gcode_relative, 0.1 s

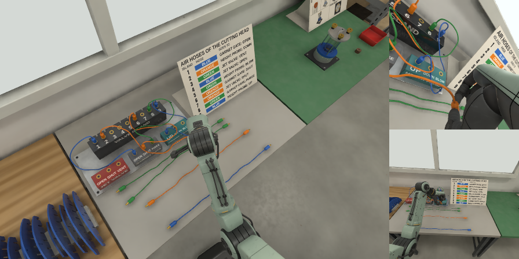R 686 -94 120, -10 -25 -96, 94 -33 -1, 1, tips 22 41 128, 25 69 131, 8 54 76, -14 52 67. Base. Camera 384 187 948, 36 -30 -88, -52 -85 7

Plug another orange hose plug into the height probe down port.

G91 G1 X8.6 Y3.5 Z4.8 A3.6 B-0.8 C1.1 S0.0
